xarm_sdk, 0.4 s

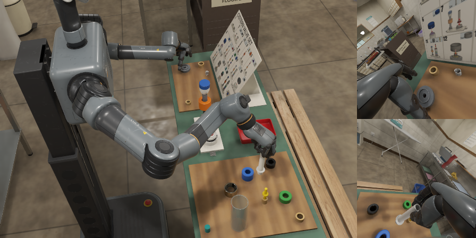R 623 -272 197, 0 0 -100, 78 -63 0, 9, tips 17 34 123, 25 62 125, 6 56 124, -14 43 56. L 449 501 58, 0 0 -100, -52 -86 0, 96, tips 17 13 122, 29 -106 123, 6 -107 124, -13 -41 67. Base. Camera 282 -1166 1310, 4 71 -70, 99 -14 -8
right.set_servo_cartesian([623.1, -271.6, 197.3, 179.8, -0.1, 50.9])
right.set_gripper_position(79)
right.move_thumb(17.0, 33.6, 123.0)
right.move_index(24.9, 62.1, 124.7)
right.move_middle(5.6, 56.0, 123.5)
right.move_ring(-13.6, 43.0, 56.4)
left.set_servo_cartesian([448.5, 500.5, 57.7, -180.0, 0.1, -31.1])
left.set_gripper_position(850)
left.move_thumb(16.6, 12.8, 121.9)
left.move_index(29.1, -105.9, 123.4)
left.move_middle(5.6, -107.3, 124.4)
left.move_ring(-13.1, -40.5, 66.5)
base.move(0.0, 0.0, 0.0)

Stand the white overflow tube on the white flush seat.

right.set_servo_cartesian([573.2, -183.4, 208.1, 180.1, 0.3, 57.0])
right.set_gripper_position(0)
right.move_thumb(19.9, 51.1, 117.1)
right.move_index(23.8, 49.9, 120.7)
right.move_middle(5.6, 50.7, 120.7)
right.move_ring(-13.5, 43.1, 56.4)
left.set_servo_cartesian([448.5, 500.6, 57.5, -180.0, 0.1, -31.1])
left.move_thumb(16.6, 13.1, 122.1)
left.move_index(28.9, -106.1, 123.3)
left.move_middle(5.6, -107.5, 124.4)
left.move_ring(-13.2, -40.5, 66.6)
